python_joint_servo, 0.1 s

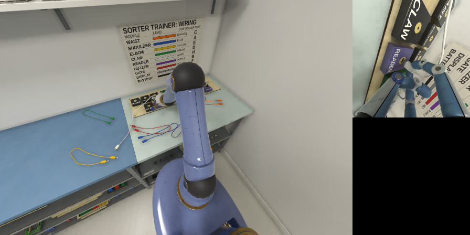R joints 12 31 4 115 -22 -18 18, 667 -56 62, 78 2 -62, 62 -7 78, 21, tips 0 28 101, 14 1 144, -14 3 145. Torso joints 454. Base. Camera 9 117 654, 57 -28 -77, -44 -90 0
arm.servo_j([0.211, 0.536, 0.075, 2.009, -0.381, -0.309, 0.310])
arm.gripper.move(0.021)
arm.move_thumb(0.000, 0.028, 0.101)
arm.move_index(0.014, 0.001, 0.144)
arm.move_middle(-0.014, 0.003, 0.145)
torso.move(0.454)
base.move(0.000, 0.000, 0.000)

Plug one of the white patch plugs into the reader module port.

arm.servo_j([0.128, 0.543, -0.014, 2.057, -0.279, -0.443, 0.244])
arm.gripper.move(0.006)
arm.move_index(-0.001, 0.000, 0.137)
arm.move_middle(0.001, 0.000, 0.138)
